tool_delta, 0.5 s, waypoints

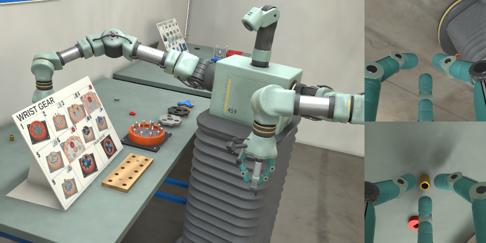R -477 642 1353, 0 100 0, 92 0 -40, 25, tips 0 -21 147, 18 10 146, -18 10 147. L 255 535 883, 0 100 0, -76 0 65, 21, tips 0 18 146, 16 -9 147, -16 -9 147. Base. Camera 676, 4 39 92, 99 -11 0

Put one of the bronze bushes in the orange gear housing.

R500500511500500500498t500503500i498499500m502499500 L500500500500500500499t500500500i500500500m499500500
